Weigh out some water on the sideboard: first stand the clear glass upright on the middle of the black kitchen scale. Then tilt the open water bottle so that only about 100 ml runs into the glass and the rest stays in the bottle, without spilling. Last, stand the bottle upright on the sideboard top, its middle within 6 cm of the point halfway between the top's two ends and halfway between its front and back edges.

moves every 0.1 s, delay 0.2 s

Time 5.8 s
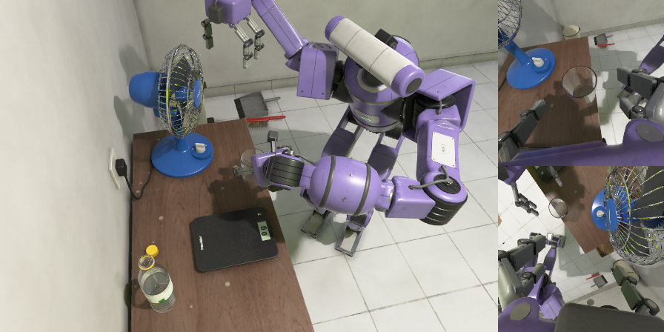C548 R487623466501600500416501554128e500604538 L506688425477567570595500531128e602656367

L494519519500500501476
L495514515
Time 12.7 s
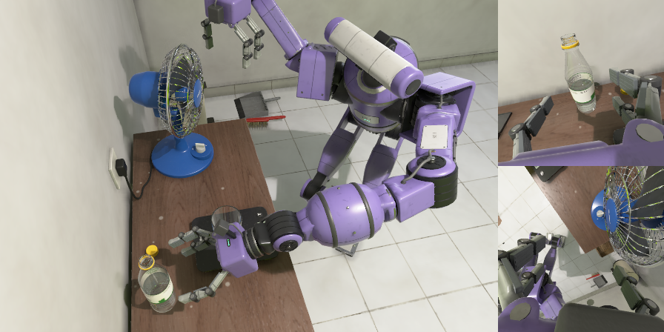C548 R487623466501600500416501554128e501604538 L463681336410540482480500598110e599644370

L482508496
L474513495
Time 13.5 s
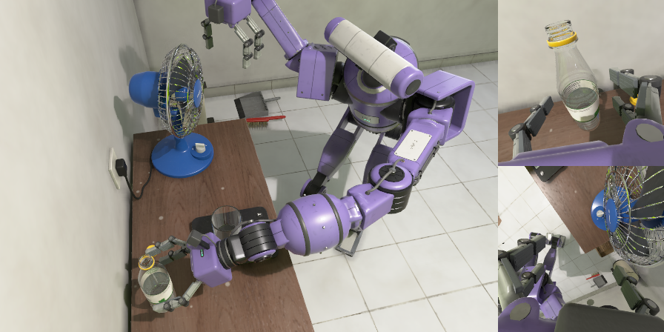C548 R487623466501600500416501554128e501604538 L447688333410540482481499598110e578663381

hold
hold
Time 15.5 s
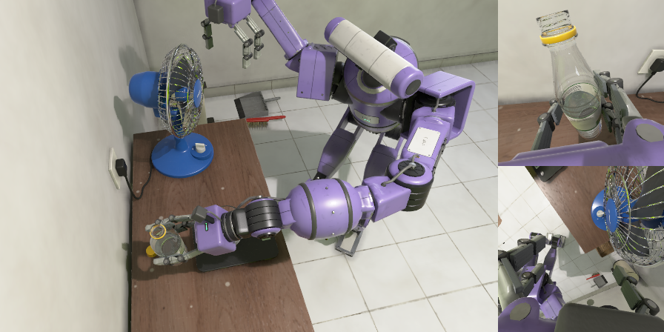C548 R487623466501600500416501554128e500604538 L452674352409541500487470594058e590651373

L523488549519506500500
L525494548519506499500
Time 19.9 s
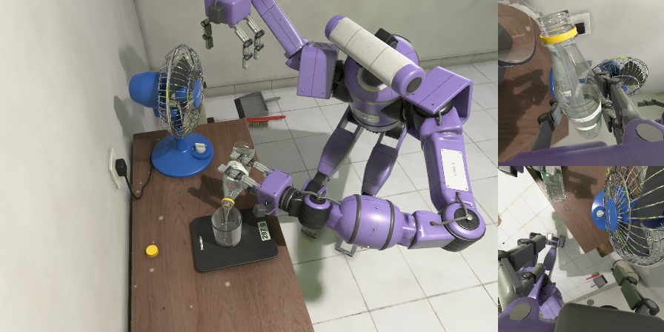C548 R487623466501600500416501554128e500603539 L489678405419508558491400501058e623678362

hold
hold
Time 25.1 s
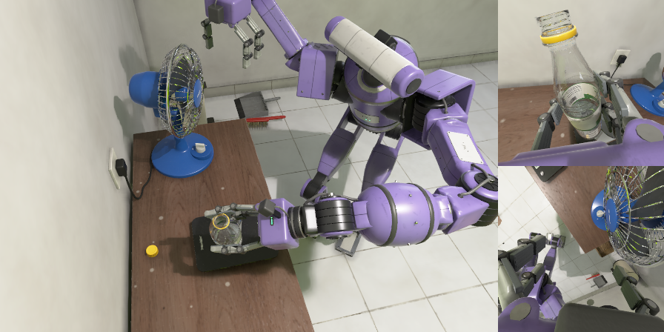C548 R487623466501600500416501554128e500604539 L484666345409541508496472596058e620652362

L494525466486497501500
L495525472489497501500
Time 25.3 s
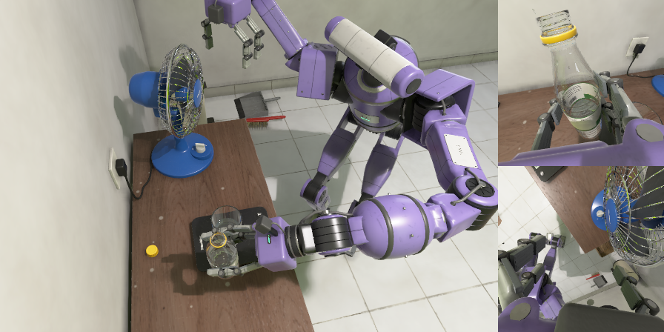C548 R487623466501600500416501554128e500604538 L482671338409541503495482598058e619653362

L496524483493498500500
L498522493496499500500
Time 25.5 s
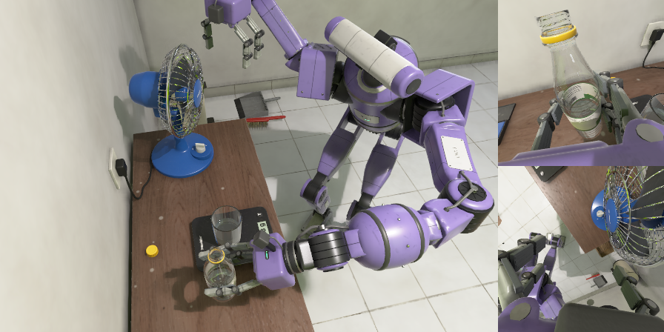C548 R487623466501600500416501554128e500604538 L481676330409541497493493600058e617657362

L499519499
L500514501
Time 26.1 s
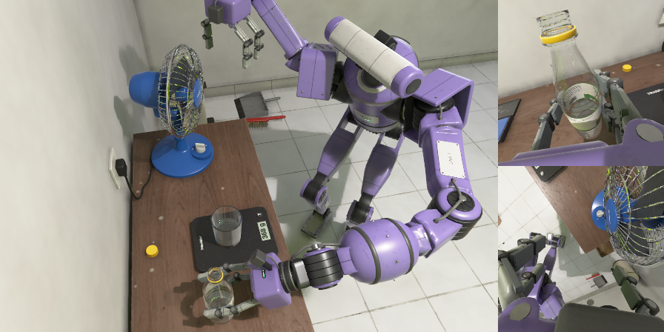C548 R487623466501600500416501554128e500604538 L480688325409540492491500600058e615664362

hold
hold
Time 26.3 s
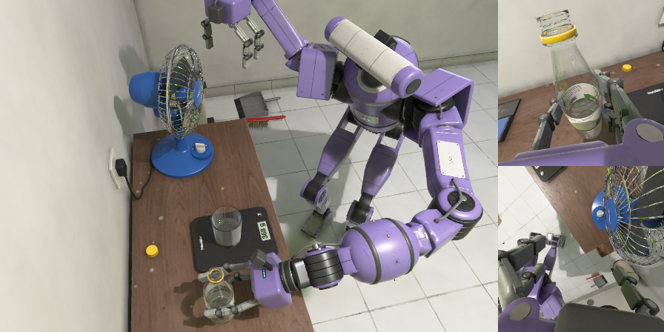C548 R487623466501600500416501554128e500604538 L481688326409540492491500600058e615664362

L500500500500500500532
hold
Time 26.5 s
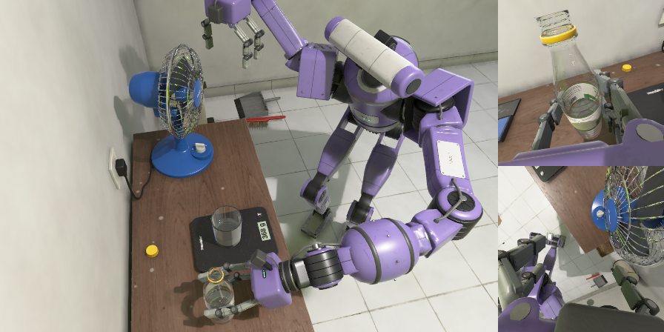C548 R487623466501600500416501554128e500604538 L480688326409540492491500600058e615664362

hold
hold
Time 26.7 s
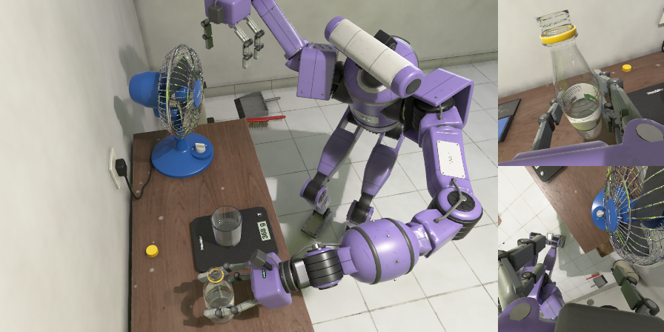C548 R487623466501600500416501554128e500604538 L480688326409540492491500600058e615664363

hold
hold
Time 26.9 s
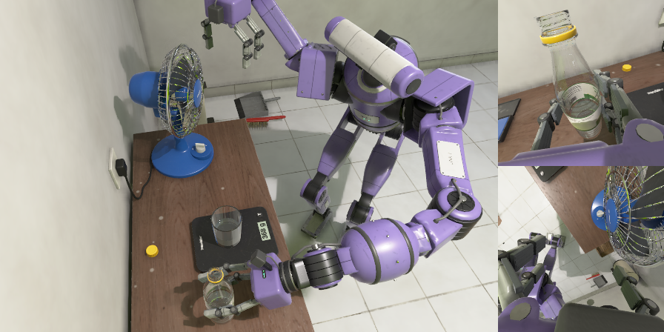C548 R487623466501600500416501554128e500604538 L480688326409540492491500600058e615664363

hold
hold
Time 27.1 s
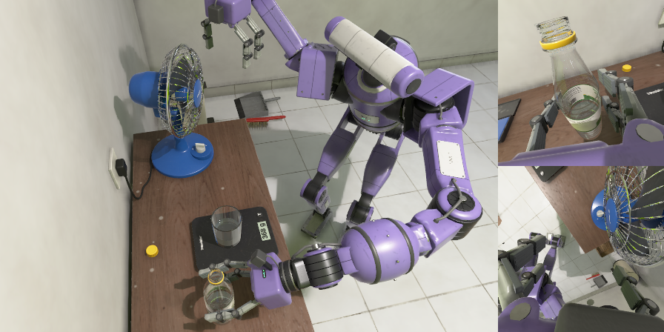C548 R487623466501600500416501554128e500604538 L480688326409540492491500600084e615664363

L502499501500500500520
L509495501
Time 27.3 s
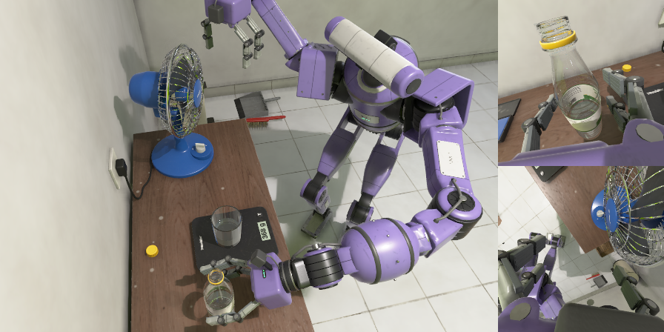C548 R487623466501600500416501554128e500604538 L480688326409540492491500600090e615664363

L518490502
L528484503
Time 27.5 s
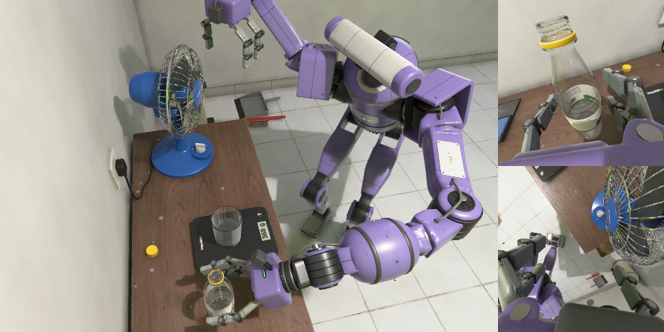C548 R487623466501600500416501554128e500604538 L481688326409540492491500600090e616664362

L534480504
L536480503
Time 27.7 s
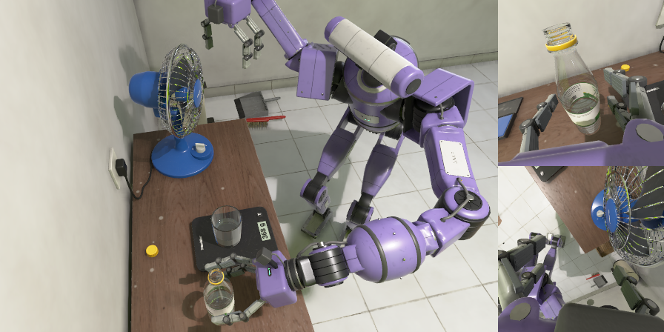C548 R487623466501600500416501554128e500604538 L484686326409540492491500600100e620662362

L533483503
L526487502
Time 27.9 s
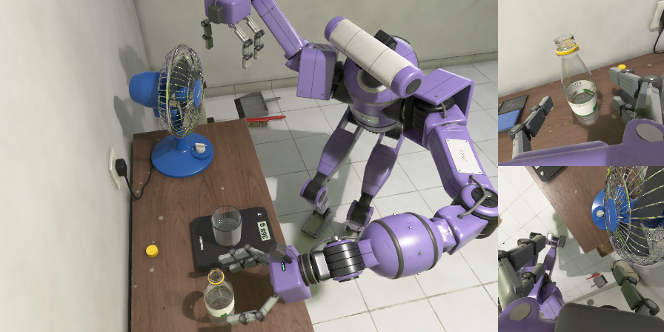C548 R487623466501600500416501554128e500604538 L492681327409540492491500600110e628658361

L517491501
L507495501
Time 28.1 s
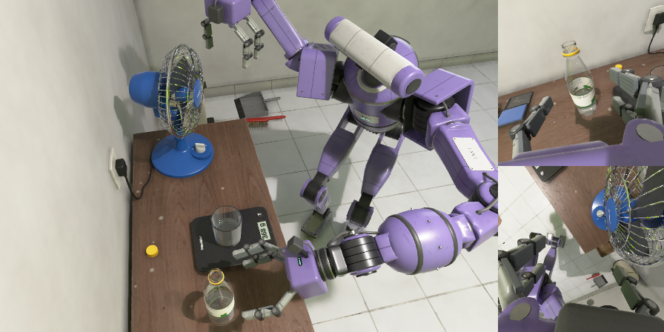C548 R487623466501600500416501554128e500604538 L499678327409540491491500600110e636655360

hold
L499500500
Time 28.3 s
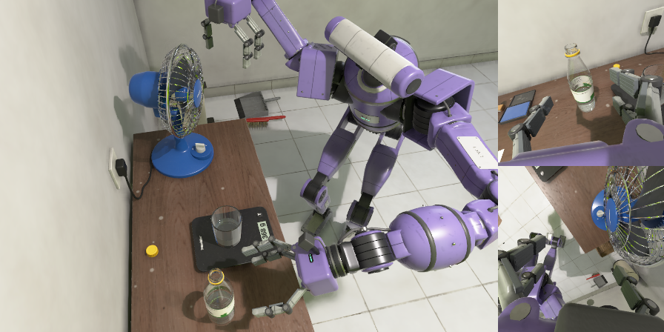C548 R487623466501600500416501554128e500604538 L503675328409540492491500600110e640654361

hold
hold
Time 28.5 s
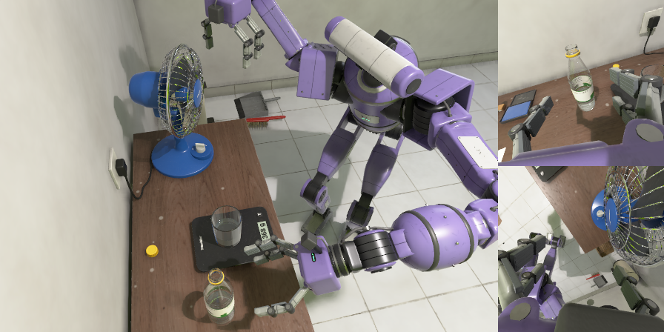C548 R487623466501600500416501554128e500604538 L504675328409540492491500600110e640654361

hold
R500500500
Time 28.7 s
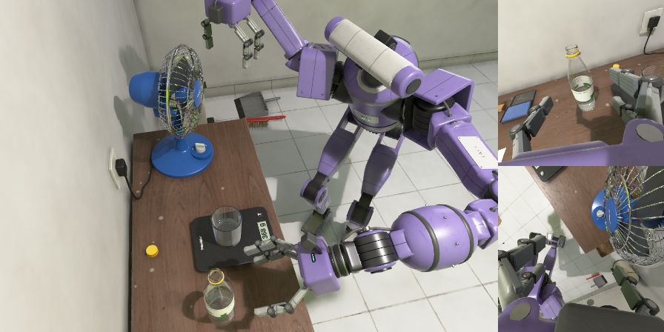C548 R487623466501600500416501554128e500604538 L504675328409540492491500600110e640654361

hold
hold
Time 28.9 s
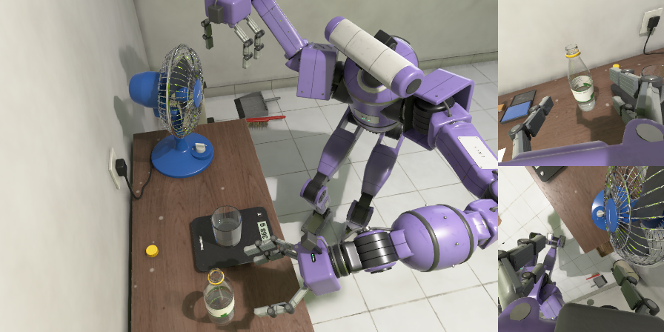C548 R487623466501600500416501554128e500604538 L504675328409540492491500600110e640654361

L501500500
hold
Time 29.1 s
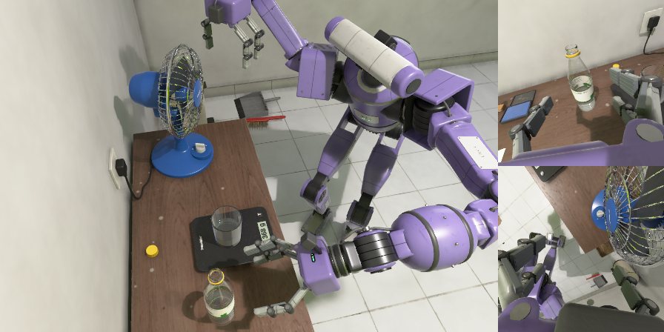C548 R487623466501600500416501554128e500604538 L504675328409540492491500600110e640654361

hold
hold
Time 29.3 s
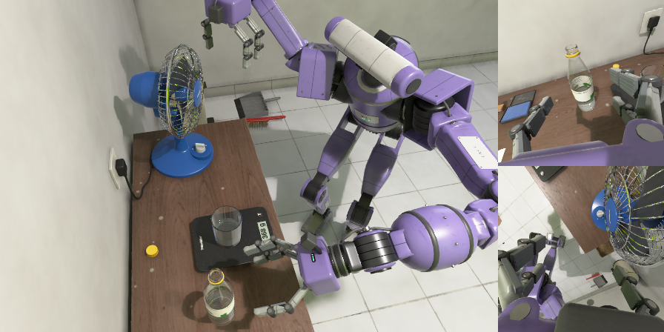C548 R487623466501600500416501554128e500604538 L504675328409540492491500600110e640654361

hold
hold
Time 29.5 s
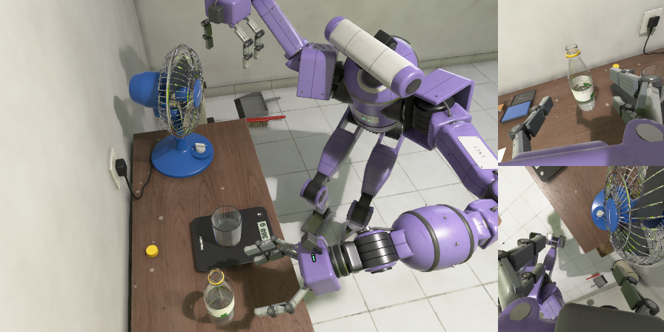C548 R487623466501600500416501554128e500604538 L504675328409540492491500600110e640654361

hold
hold
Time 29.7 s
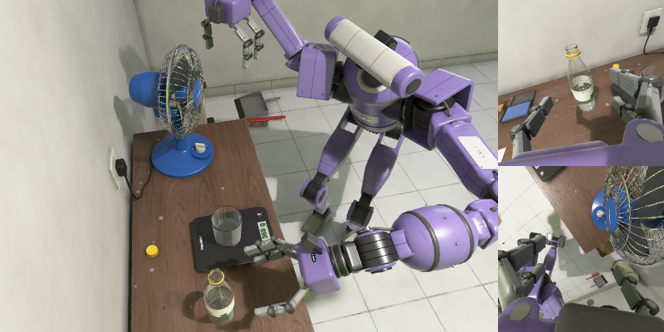C548 R487623466501600500416501554128e500604538 L504675328409540492491500600110e640654361

hold
hold
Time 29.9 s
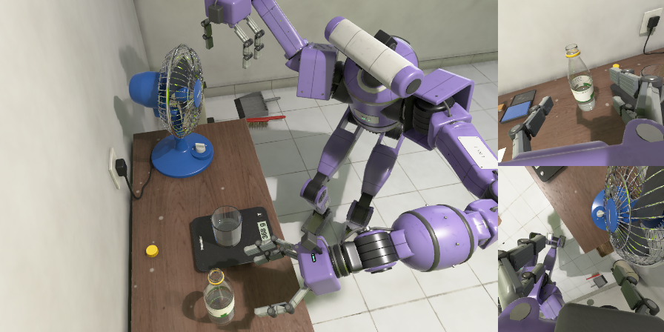C548 R487623466501600500416501554128e500604538 L504675328409540492491500600110e640654361

done
